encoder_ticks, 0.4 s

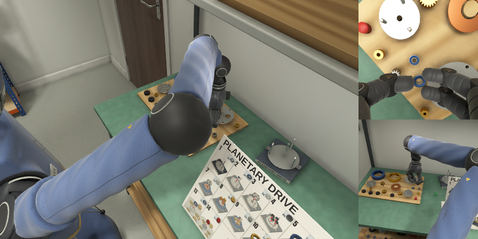R joints 135 24 -125 96 -72 38 103, 785 -137 59, 0 1 -100, 60 80 1, 10, tips 0 -17 158, 15 15 160, -15 15 160. Torso joints 340. Base. Camera 293 -747 844, 34 62 -71, 87 -49 -2
3582,2320,624,3143,1234,2483,3221,10,0,-17,158,15,15,160,-15,15,160,340,0,0,2048

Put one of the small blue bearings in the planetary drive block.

3585,2343,598,3089,1199,2488,3220,0,0,-14,156,15,10,158,-15,11,158,340,0,0,2048
